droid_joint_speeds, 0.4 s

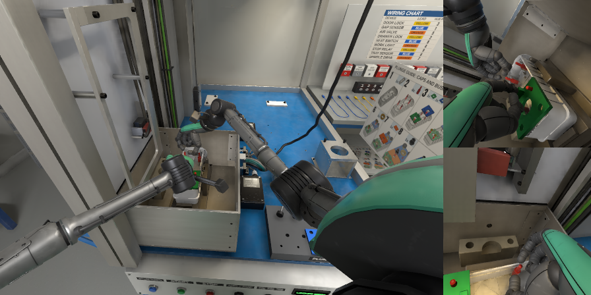R joints 45 28 -12 59 57 -71 -16, 622 -290 978, -8 31 -95, 96 28 1, 10, tips 17 29 107, 17 65 108, 7 44 74, -10 40 66, -22 39 60. L joints 72 -8 -92 69 24 -61 47, 511 -208 973, 34 16 -93, -74 65 -16, 0, tips 33 -78 95, 29 -110 121, 5 -40 64, -10 -37 59, -22 -38 54. Torso joints 364. Base. Head -36 36. Camera 82 -50 1437, 65 -47 -60, -58 -81 2

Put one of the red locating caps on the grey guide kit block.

[0.19, -0.12, -0.04, -0.46, -0.01, 0.15, -0.24, 0.90, 0.000, 0.000, 0.000, 0.000, 0.000, 0.000, 0.000, 0.000, 0.000, 0.000, 0.000, 0.000, 0.000, 0.000, 0.000, 0.00, 0.00, 0.00, 0.00, 0.00, 0.00, 0.00, 1.00, 0.000, 0.000, 0.000, 0.000, 0.000, 0.000, 0.000, 0.000, 0.000, 0.000, 0.000, 0.000, 0.000, 0.000, 0.000, 0.000, 0.000, 0.000, 0.000, 0.00, 0.00]
